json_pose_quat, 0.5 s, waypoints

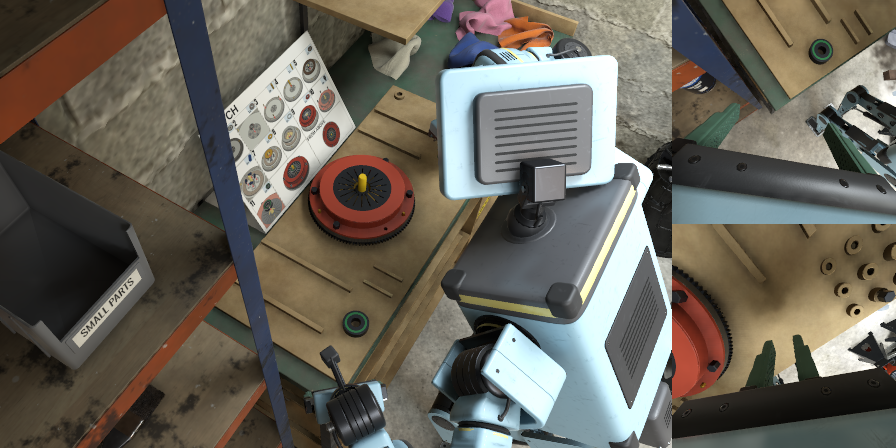R 407 -267 100, 1 1 -100, -43 -90 -1, 24. L 289 398 155, 33 -35 -88, -72 -70 0, 110. Base. Camera 89 724 1237, 31 -48 -82, -84 -55 0
{"right": {"position": [0.407, -0.267, 0.100], "rotation": [0.004, -0.975, 0.221, -0.002], "gripper": 0.024}, "left": {"position": [0.289, 0.398, 0.155], "rotation": [0.098, 0.892, -0.378, 0.228], "gripper": 0.110}, "base": [0.000, 0.000, 0.000]}

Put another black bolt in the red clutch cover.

{"right": {"position": [0.362, -0.413, 0.079], "rotation": [0.002, -1.000, -0.003, -0.001]}, "left": {"position": [0.289, 0.398, 0.154], "rotation": [0.098, 0.892, -0.378, 0.227]}}
